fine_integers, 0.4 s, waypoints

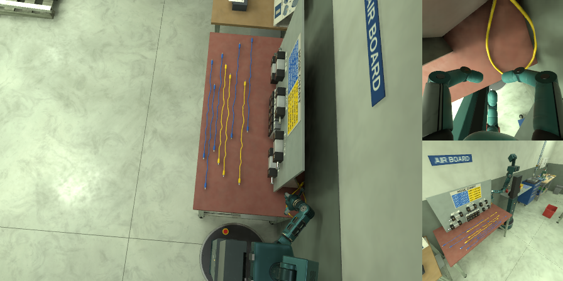R 253 348 84, 0 0 -100, 50 -87 0, 37, tips 0 -27 137, 23 13 137, -23 13 137. Base. Camera -256 67 2122, 0 30 -95, 100 8 3
25335,34788,8355,-30349,-8109,-37,3749,0,-2743,13671,2332,1346,13672,-2319,1339,13673,0,0,0

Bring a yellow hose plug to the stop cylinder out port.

25360,34317,23,-30345,-8103,-45,3781,0,-2728,13668,2348,1371,13684,-2334,1363,13685,-6,0,-1
